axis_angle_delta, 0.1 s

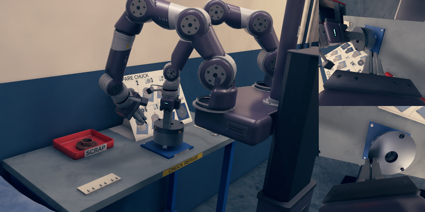R 352 62 124, 0 0 -100, 45 -89 0, 9. L 374 188 173, 2 -71 -71, -2 71 -71, 4. Base. Camera -486 1050 616, 64 -71 -30, -73 -68 7

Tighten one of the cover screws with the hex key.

right position: 0.0 0.0 0.0; rotation: -0.06 0.06 -1.00 1.0; gripper: 0.0
left position: 0.0 0.0 0.0; rotation: -0.08 -0.85 0.52 0.1; gripper: 0.0
